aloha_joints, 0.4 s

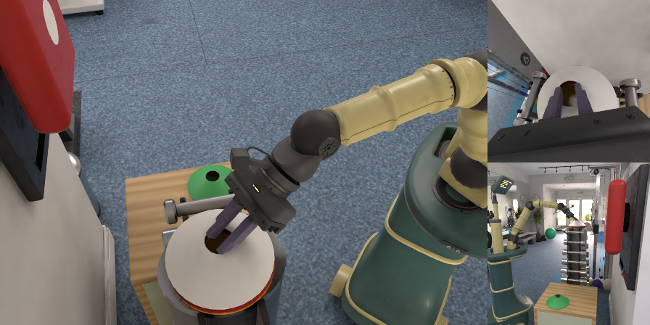R joints 22 24 -14 74 20 34 -19, 646 -336 1242, 69 -33 -64, -43 -90 0, 24. Torso joints 640. Camera 920 -116 1840, -55 -35 -76, -54 84 0
[0.392, 0.424, -0.240, 1.290, 0.351, 0.586, -0.323, 0.22, 0.640]

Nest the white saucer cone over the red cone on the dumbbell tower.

[0.393, 0.423, -0.238, 1.308, 0.352, 0.571, -0.330, 0.28, 0.640]
